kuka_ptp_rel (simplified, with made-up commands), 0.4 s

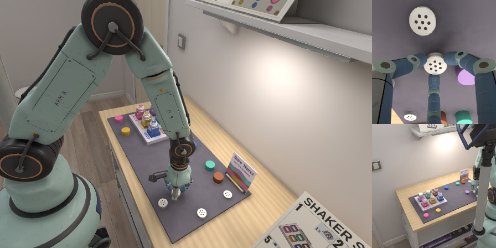R joints 20 27 128 5 20 -76, 352 -133 41, 1 0 -100, 63 78 0, 29, tips 0 -20 146, 21 12 146, -20 12 146. Torso joints 315. Base. Camera 89 -485 685, 49 64 -60, 84 -54 10

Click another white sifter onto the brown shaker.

PTP_REL {A1 -12.29, A2 -3.63, A3 -3.27, A4 -3.32, A5 6.62, A6 15.43}
GRIP(13.9)
SET_thumb({thumb_x 0.0, thumb_y 4.2, thumb_z -2.5})
SET_index({index_x -4.9, index_y -3.2, index_z -4.0})
SET_middle({middle_x 4.4, middle_y -2.2, middle_z -3.3})
